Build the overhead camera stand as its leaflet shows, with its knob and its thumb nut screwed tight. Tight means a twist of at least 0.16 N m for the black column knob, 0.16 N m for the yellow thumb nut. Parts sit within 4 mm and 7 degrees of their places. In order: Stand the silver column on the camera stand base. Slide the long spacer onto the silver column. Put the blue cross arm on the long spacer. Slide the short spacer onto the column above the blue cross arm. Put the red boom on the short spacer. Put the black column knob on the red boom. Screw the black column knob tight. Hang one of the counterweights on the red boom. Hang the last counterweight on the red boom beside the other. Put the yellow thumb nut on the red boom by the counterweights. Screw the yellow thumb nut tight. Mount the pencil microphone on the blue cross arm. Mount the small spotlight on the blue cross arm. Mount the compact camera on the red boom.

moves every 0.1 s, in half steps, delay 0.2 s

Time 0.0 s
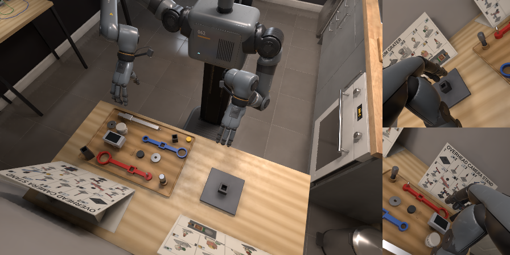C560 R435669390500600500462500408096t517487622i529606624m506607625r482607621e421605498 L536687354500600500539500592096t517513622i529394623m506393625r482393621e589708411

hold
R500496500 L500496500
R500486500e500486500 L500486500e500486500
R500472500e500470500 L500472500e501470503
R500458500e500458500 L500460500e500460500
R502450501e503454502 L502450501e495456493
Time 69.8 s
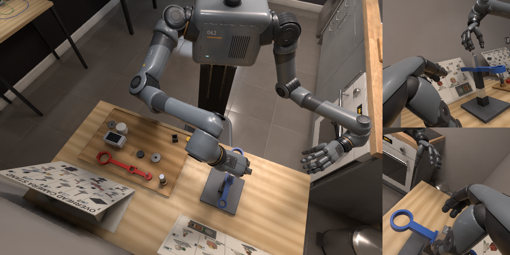C560 R533668313507598520595500468051t517514624i527581625m506582624r487540566e454645377 L617694326426567491547561564096t517513622i529394623m506393625r482393621e619689417

R432532574495484501500t500497500i500501500m500500501r500500501
R436548574495484501500i500501500m500500501
R440558572495484501500
R442564568495484501500e443518571 L500500500
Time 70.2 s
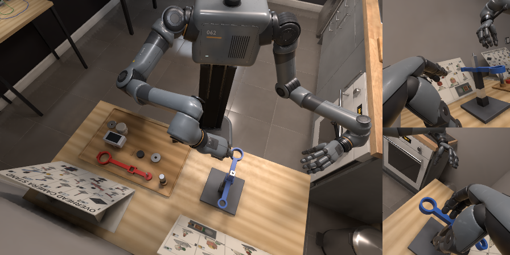C560 R519674328504599515598499479048t517515623i527580625m506580625r487540567e438651389 L617693326426567491547561564096t517513622i529394623m506393625r482393621e619689417

R443568566495484501500
R443568566495486501500
R444568565495486501500
R441570565495484501500
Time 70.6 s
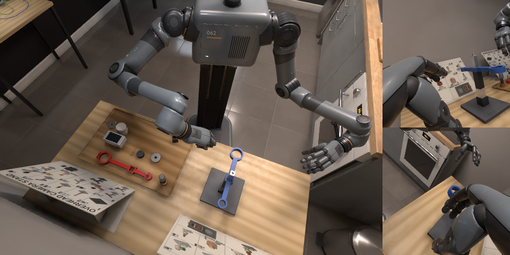C560 R506688342502599510599499490050t517513624i527580625m506580625r487540567e427655406 L617693326426567491547561564096t517513622i529394623m506393625r482393621e619690417

R442572564495484501500
R446572561495484501500
R448572562495484501500
R446570561493486500500
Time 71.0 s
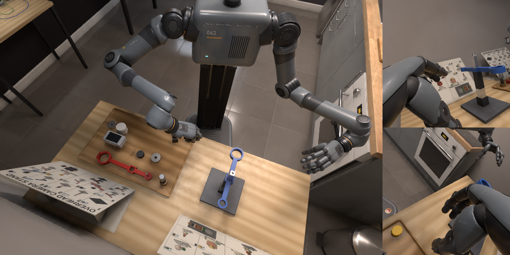C560 R494703356500600505600500502051t517513624i527580625m506580625r487540567e419655423 L617693326426567491547561564096t517513622i529394623m506393625r482393621e619690417

R449564556494488499500
R457560547496488500500
R469550533497492501500
R484536521499496502500
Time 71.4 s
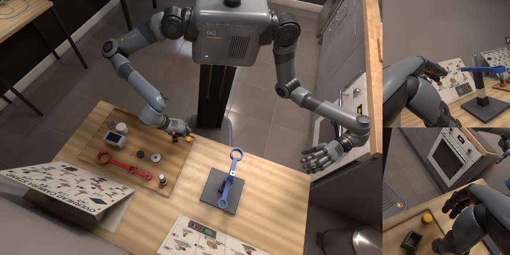C560 R483718368500600500599500512051t517513624i527580625m506580625r487540567e415652437 L617693326426567491547561564096t517513622i529394623m506393625r482393621e619690417

R492524509
R496514502
R500506500
hold
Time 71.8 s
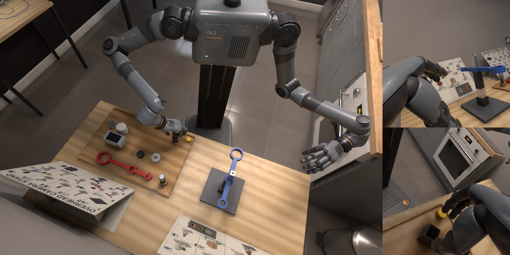C560 R480724371500600500599500513051t517513624i527580625m506580625r487540567e416653439 L617693326426567491547561564096t517513622i529394623m506393625r482393621e619690417

hold
hold
Re490472485
Re482446471
Re482440467
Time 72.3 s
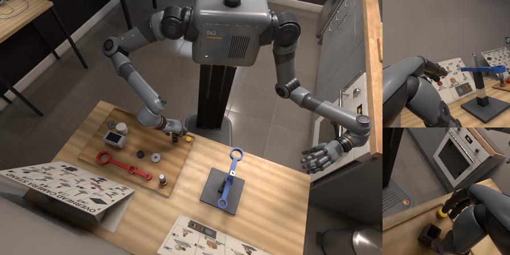C560 R481724371499600500599501513051t517513624i527580625m506580625r487540567e415651438 L617693326426567491547561564096t517513622i529394623m506393625r482393621e619689417

Re487444467
Re491448467
Re495452469
Re497454468
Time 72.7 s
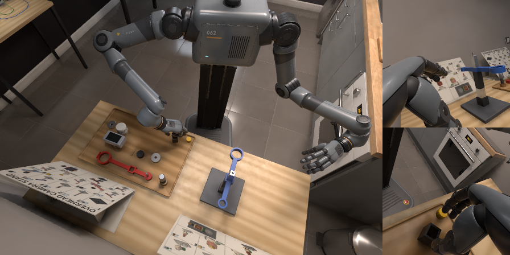C560 R481724371499600500599501513051t517513624i527580625m506580625r487540567e412638430 L617694326426567491547561564096t517513622i529394623m506393625r482393621e619689417

Re500462472
Re501470478
hold
hold
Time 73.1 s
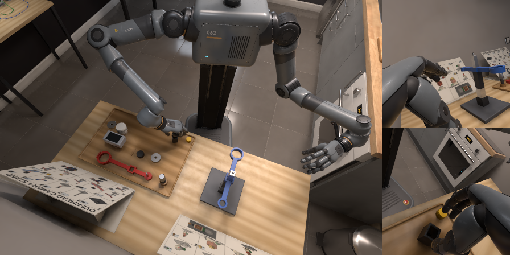C560 R481724371499600500599501513051t517513624i527580625m506580625r487540567e411630425 L617693326426567491547561564096t517513622i529394623m506393625r482393621e619690417

hold
R498508499
R498516499
R497530501
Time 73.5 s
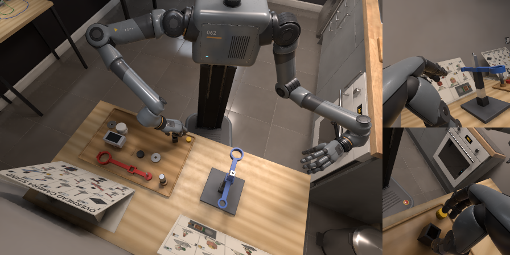C560 R480725371500600500599500513051t517513624i527580625m506580625r487540567e412630424 L617693326426567491547561564096t517513622i529394623m506393625r482393621e619689417

R499540502e505522491
R499542502e506522490
R499534502e504516493
R499522502
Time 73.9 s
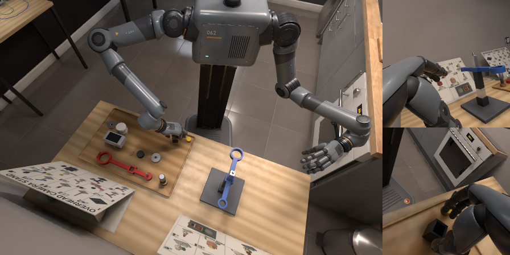C560 R480732371500600500599500513051t517513624i527580625m506580625r487540567e413634423 L617693326426567491547561564096t517513622i529394623m506393625r482393621e619689417

R500512500
hold
hold
R500500500
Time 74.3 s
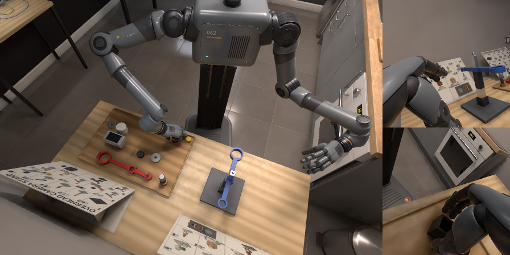C560 R480736371500600500599500513051t517513624i527580625m506580625r487540567e413636422 L617693326426567491547561564096t517513622i529394623m506393625r482393621e619689417

Rt500505500i500495500m500494499
hold
Rt500505500i500495500m500494500
Rt500504500i500495500m500495500
Rt500504500i500495500m500495500
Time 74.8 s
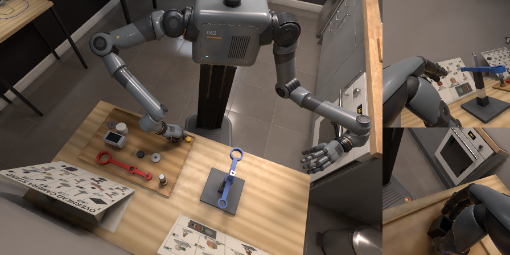C560 R480736371500600500599500513041t517518624i526576625m506574624r487540567e413636422 L617693326426567491547561564096t517513622i529394623m506393625r482393621e619689417

Rt500504500i500495500m500495500
Rt500504500i500495500m500495500
Rt500504500i500495500m500495500
Rt500504500i500495500m500495500
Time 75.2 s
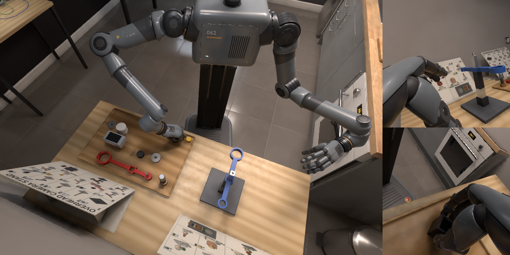C560 R480736371500600500599500513030t517522624i526569625m506568625r487540567e413636422 L617693326426567491547561564096t517513622i529394623m506393625r482393621e619689417

Rt500499500i500495500m500500499
R500498500t500506499i500498500m500497499r500500499
R499496502t501518496i500494498m500493497r500500497
R499488502t502528491i499490496m500488495
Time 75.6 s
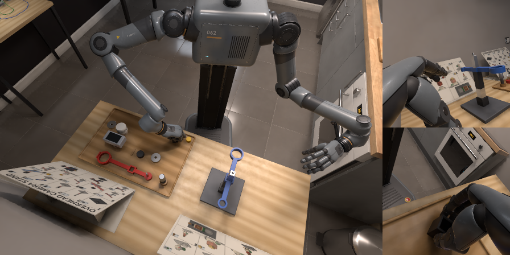C560 R480736371500600500599500513028t517522624i525566625m506566624r487540567e413636422 L617693326426567491547561564096t517513622i529394623m506393625r482393621e619689417

R500480500t503529490i499487495m500487494r500500497
R500474500i499485495m500485494r500500497
R500468500i499485496r500500497
R500470500r500500497
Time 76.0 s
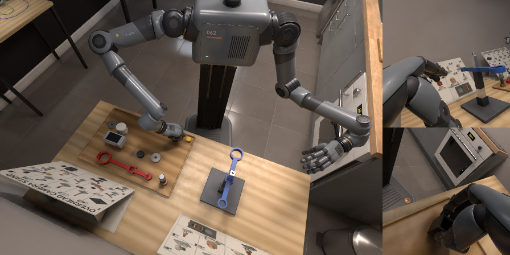C560 R480731371500600500599500513024t517526623i525566624m506566624r487540562e412634423 L617693326426567491547561564096t517513622i529394623m506393625r482393621e619689417

R498480499r500500497
R500488500
Rr500501497
hold
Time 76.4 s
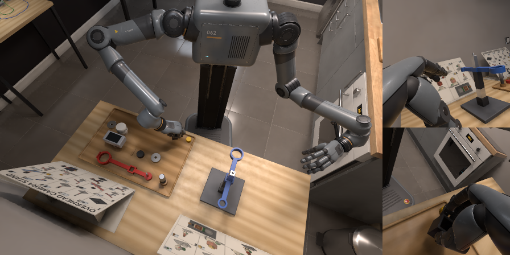C560 R480727371500600500599500513024t517526623i525566625m506566624r487540559e412631424 L617693326426567491547561564096t517513622i529394623m506393625r482393621e619689417

hold
Rr500501499
R501498498
R504490493500502500500
R511478485500504500500
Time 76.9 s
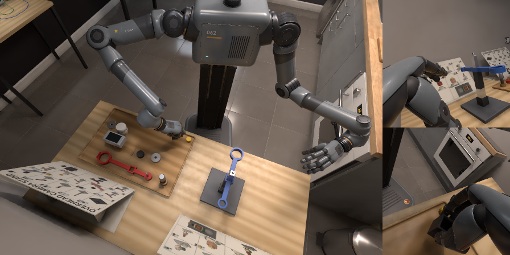C560 R480727371500600500599500513024t517526623i525566625m506566624r487542557e412631424 L617693326426567491547561564096t517513622i529394623m506393625r482393621e619689417

R522460474500506500500
R534444462500510500500
R541432452498512499500
R547426446499514497500
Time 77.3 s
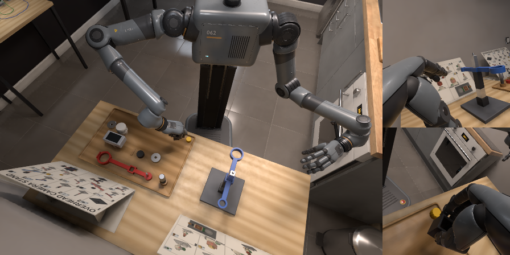C560 R484719365500600500600500508024t517526623i525566625m506566624r487542557e412629422 L617693326426567491547561564096t517513622i529394623m506393625r482393621e619689417

R554424443501514498500
R556424440501514498500e515496453
R557428438500514500500e518494448
R556430435498514499500
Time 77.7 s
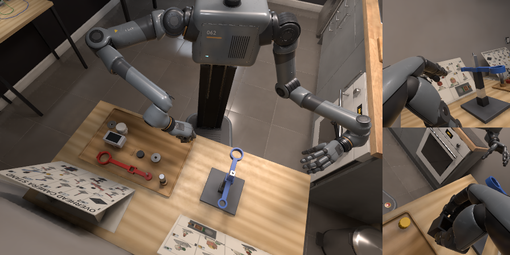C560 R496702353501600500600499498024t517526623i525566625m506566624r487542557e415628414 L617693326426567491547561564096t517513622i529394623m506393625r482393621e619689417

R556430435498514499500
R555432437501514498500
R555434437501514498500
R556436435498514499500
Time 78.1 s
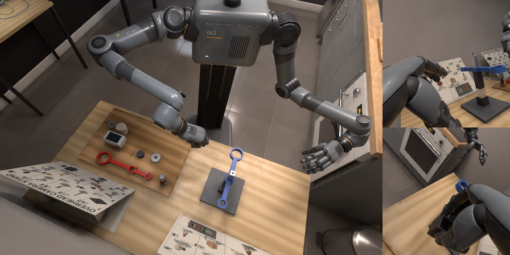C560 R508687339501600500599499487024t517526623i525566625m506566624r487542557e420628401 L617693326426567491547561564096t517513622i529394623m506393625r482393621e619689417

R558440436498514499500
R558442436498514499500
R559444435498514499500
R559448430498514499500e558478443
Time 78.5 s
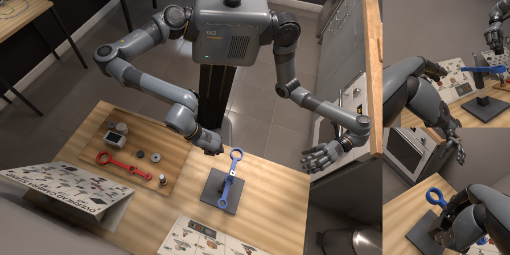C560 R522672323501600500597499476024t517526623i525566625m506566624r487542557e430627389 L617693326426567491547561564096t517513622i529394623m506393625r482393621e619689417

R559454430498514499500
R555460437498514499500
R545478450498510499500
R534494464498506499500
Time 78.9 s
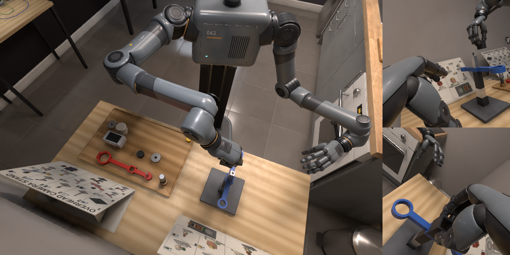C560 R534664310502600500594498467024t517526623i525566625m506566624r487542557e444623377 L617694326426567491547561564096t517513622i529394623m506393625r482393621e619690417

R518508480498504499500
R505516491
R498516499
R497510501
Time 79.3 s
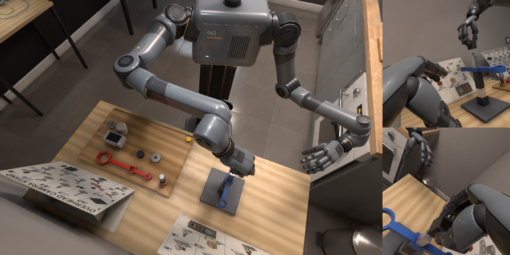C560 R539665305502600500593498464024t517526623i525566625m506566624r487542557e450624374 L617694326426567491547561564096t517513622i529394623m506393625r482393621e619690417

hold
hold
hold
R500502500
R500504500
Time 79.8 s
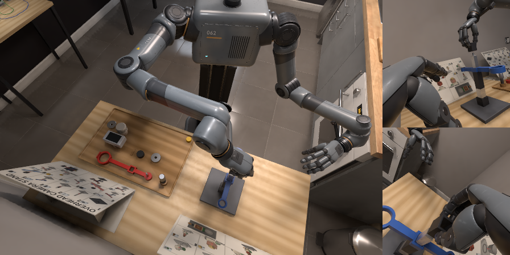C560 R538666305502600499593498464024t517526623i525566625m506566624r487542557e449625374 L617693326426567491547561564096t517513622i529394623m506393625r482393621e619690417

R499510502500502500500
R499516502
R501518503
R502518504
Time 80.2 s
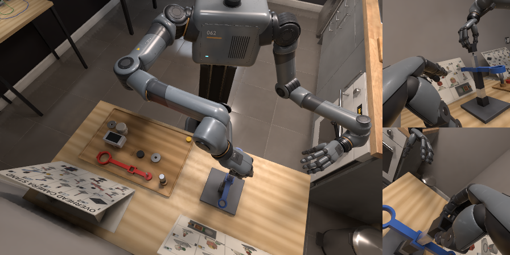C560 R538668305502600499593498463024t517526623i525566625m506566624r487542557e449626374 L617693326426567491547561564096t517513622i529394623m506393625r482393621e619690417

R501516503
R500514500t504528491i499485495m500486495r500501500
R499516497
R500520500
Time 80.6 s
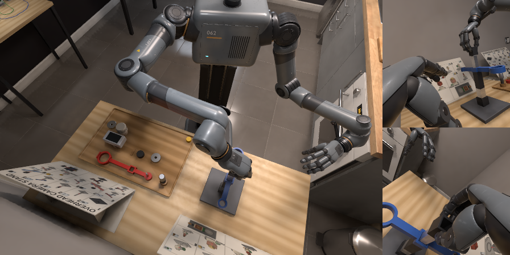C560 R538672305502600499593498463024t517526623i525566625m506566624r486542557e449627374 L617693326426567491547561564096t517513622i529394623m506393625r482393621e619690417

R500528500
R500534500
R501538498
R501538498
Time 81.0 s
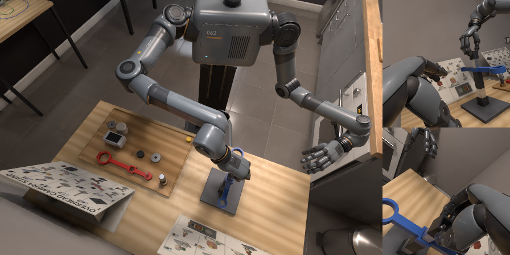C560 R539679305502600499593498463024t518525623i525566625m506566624r486543557e450630374 L617693326426567491547561564096t517513622i529394623m506393625r482393621e619690417

R499534502e498508503
R497524501
R497514501
R499508502
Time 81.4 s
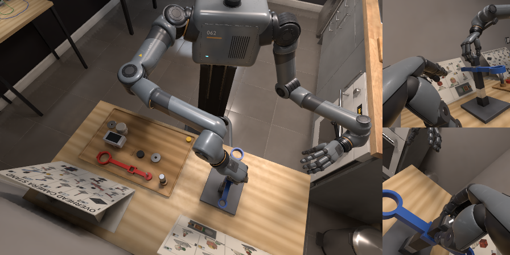C560 R538685305502600499593498463024t518525623i525566625m506566624r486543557e450632375 L617693326426567491547561564096t517513622i529394623m506393625r482393621e619689417

R500502500
hold
hold
Rt501515497i499492498m500493498
Rt500501500i500499500m500499500
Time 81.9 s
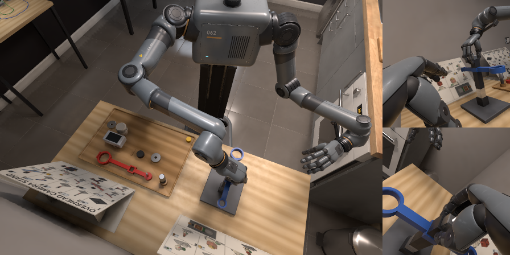C560 R538686305502600499593498463025t517524624i525566625m506566625r486543557e450633375 L617693326426567491547561564096t517513622i529394623m506393625r482393621e619689417

Rt500499500i500501500m500501500
Rt500499500i500502500m500502500
Rt500499500i500502500m500502500
Rt500498500i500503500m500503500
Rt500495500i500505500m500506500r500499504
Rt500497500r500499505
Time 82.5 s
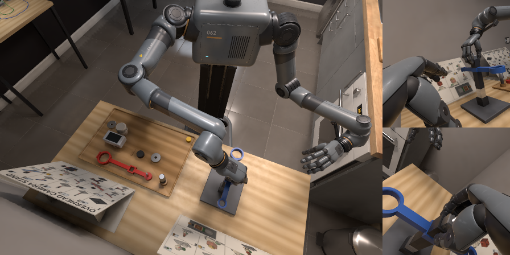C560 R538686305502600499593498463032t517522624i526570625m506569625r486543557e450633375 L617693326426567491547561564096t517513622i529394623m506393625r482393621e619689417

Rr500499505
Rt500501500r500499505
R500496500t500497500i500504500m500504500r500499504
R500490500t500493500i501508500m500507500r500499504
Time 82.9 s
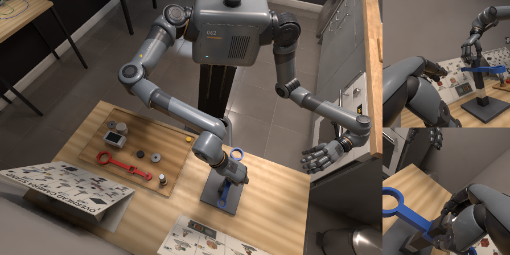C560 R538686305502600499593498463038t517519624i526573625m506574625r487541563e450633375 L617693326426567491547561564096t517513622i529394623m506393625r482393621e619689417

R499474502
R498458503
R491444504500504500500
R478438506500510500500
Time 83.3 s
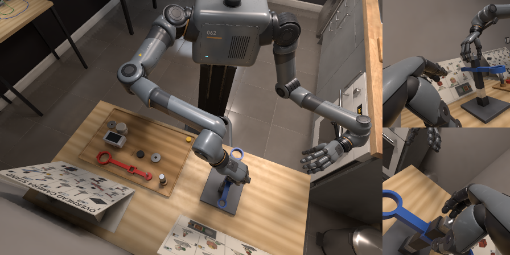C560 R538681305502600499593498463051t517513624i527581625m506581625r487540567e449631375 L617694326426567491547561564096t517513622i529394623m506393625r482393621e619689417

R457442510500518500500
R436456514500526500500
R418476518500530500500t500506500i500495500m500494500e434474547
R408496523502532501500
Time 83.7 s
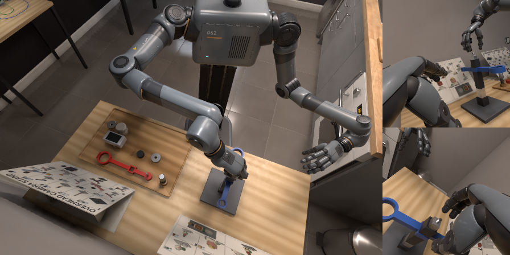C560 R527668307502600498586497448052t517513624i527581625m506581625r487540567e441626379 L617694326426567491547561564096t517513622i529394623m506393625r482393621e619689417

R403514525502534501500i500495500
R401530524502534501500t500504499m500498499
R402538522502534501500t500511498i500495499m500495498r500500498
R404544523502534501500t499500500i500499500m500499500r500499500
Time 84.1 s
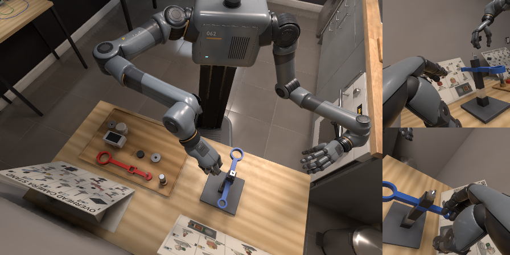C560 R508671312501600498572498431040t517519624i526576625m506575625r487540567e426623393 L617693326426567491547561564096t517513622i529394623m506393625r482393621e620690417

R405548521502534501500m500501501r500500501
R407550520500534500500t500495501r500500501
R409552521500534500500
R411554522502534501500
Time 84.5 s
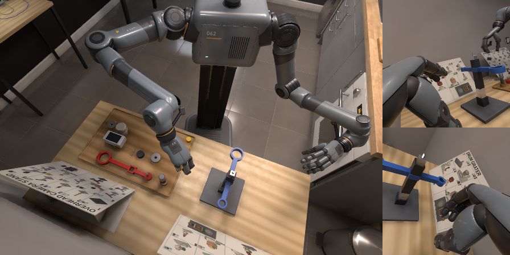C560 R485683317501600498549498413038t517520624i526574625m506574625r487540567e417623407 L617693326426567491547561564096t517513622i529394623m506393625r482393621e619690417

R411554522502534501500e482494547
R414554522500534500500e486492545
R413556523499534502500
R412558525502534501500
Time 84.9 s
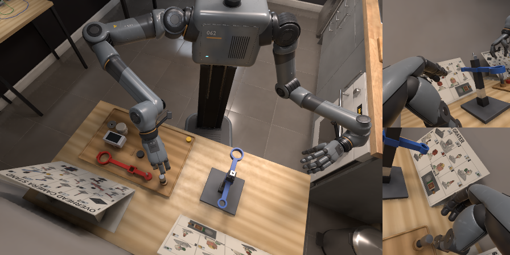C560 R468693321501600499527499404039t517519624i526574625m506574625r487540567e413622419 L617693326426567491547561564096t517513622i529394623m506393625r482393621e619689417

R411556522502534501500
R408554519500534500500
R411556518500534500500
R412558521500534500500
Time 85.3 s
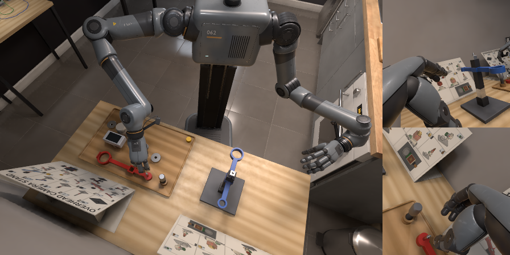C560 R448705326500600499502499400039t517519624i526574625m506574625r487540567e411623426 L617693326426567491547561564096t517513622i529394623m506393625r482393621e619689417

R414558522502534501500
R415556520502534501500
R423554518500530500500
R436550514499524502500
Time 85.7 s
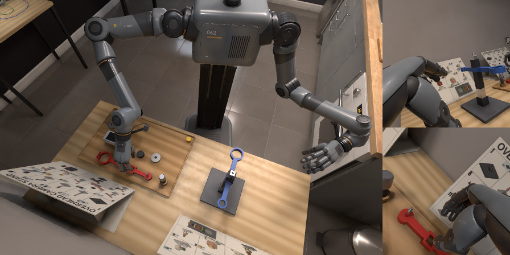C560 R429718330500600500476500403039t517519624i526574625m506574625r487540567e410627430 L617693326426567491547561564096t517513622i529394623m506393625r482393621e619689417

R455542511499518502500
R475530507500510500500
R491520504500504500500
R498512503
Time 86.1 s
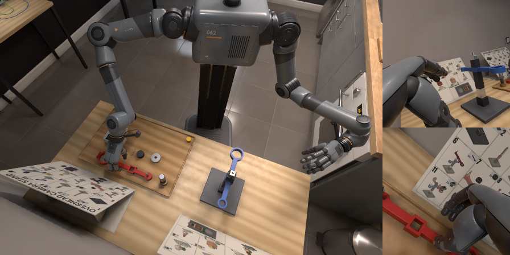C560 R418727332501600500463500407039t517519624i526574625m506574625r487540567e411633431 L617693326426567491547561564096t517513622i529394623m506393625r482393621e619689417

R503506502
R503502499
hold
hold
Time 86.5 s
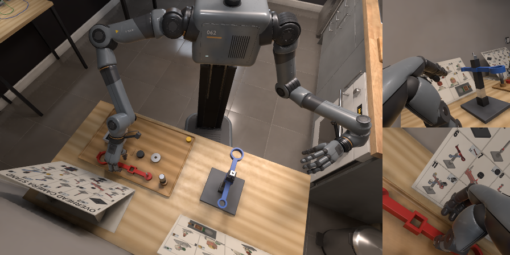C560 R418729333500600500462500407039t517519624i526574625m506574625r487540567e411634431 L617693326426567491547561564096t517513622i529394623m506393625r482393621e619689417

hold
R500506500e500500496
R502516501e501504494
R500530500
R500540500
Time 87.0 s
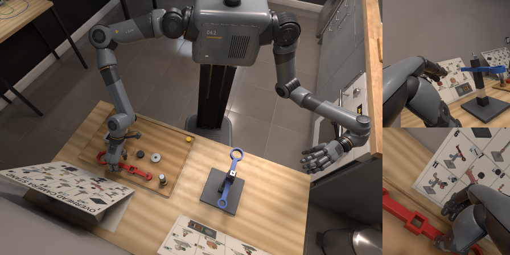C560 R419730333500600500463500407039t517519624i526574625m506574625r487540567e411634431 L617693326426567491547561564096t517513622i529394623m506393625r482393621e619690417

R502540501
R502532501
R502520501
R503510499
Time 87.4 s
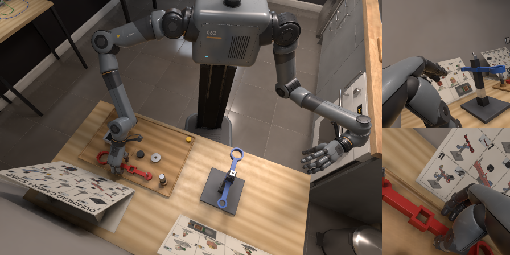C560 R419738333500600500463500407039t517519624i526574625m506574625r487540567e412641430 L617693326426567491547561564096t517513622i529394623m506393625r482393621e619689417

hold
hold
R500500500t500504500i500496500m500497500
Rt500506500i499494500m500494500
